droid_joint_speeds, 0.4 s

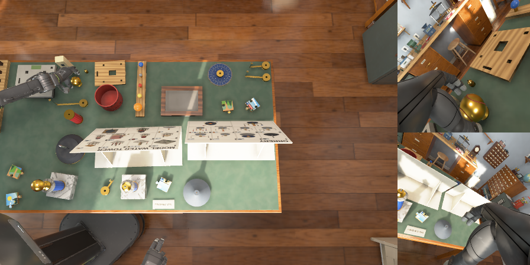R joints 107 93 -81 129 95 -75 17, 400 -324 1197, 0 0 -100, 93 36 0, 72, tips 13 -4 105, 20 81 106, 6 82 105, -8 34 55, -18 33 50. L joints 78 56 -120 58 68 -25 58, 587 519 858, -1 0 -100, -88 -47 1, 61, tips 13 -3 104, 20 -76 105, 5 -76 105, -9 -34 55, -18 -32 50. Torso joints 796. Base. Camera 651 -281 2115, 14 14 -98, 70 -71 0

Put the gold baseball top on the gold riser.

[0.00, 0.00, 0.00, 0.00, 0.00, 0.00, 0.00, 0.10, 0.000, 0.000, 0.000, 0.000, 0.000, 0.000, 0.000, 0.000, 0.000, 0.000, 0.000, 0.000, 0.000, 0.000, 0.000, -0.06, -0.03, 0.02, -0.05, -0.06, 0.02, 0.08, 0.40, 0.000, -0.018, 0.000, 0.000, 0.013, 0.000, 0.000, 0.013, 0.000, 0.000, 0.000, 0.000, 0.000, 0.000, 0.000, 0.000, 0.000, 0.000, 0.000]
